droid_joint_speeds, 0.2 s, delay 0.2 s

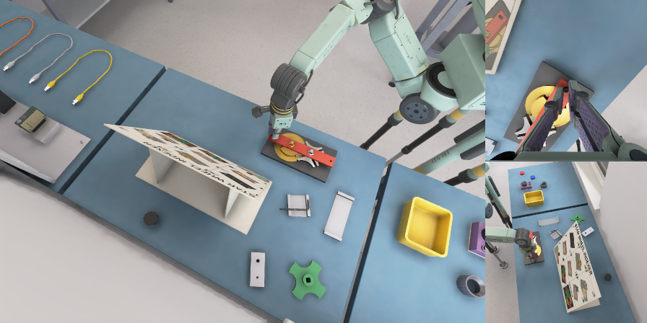R joints 44 125 -94 100 -55 81 46, 707 83 61, 0 1 -100, 10 -99 -1, 8. Torso joints 571. Base. Camera 823 506 776, -1 -40 -92, -100 -2 2

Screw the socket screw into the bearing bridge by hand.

[-0.04, 0.00, -0.02, -0.02, 0.00, 0.04, 0.78, 0.94, 0.000, 0.000, 0.000, 0.00]
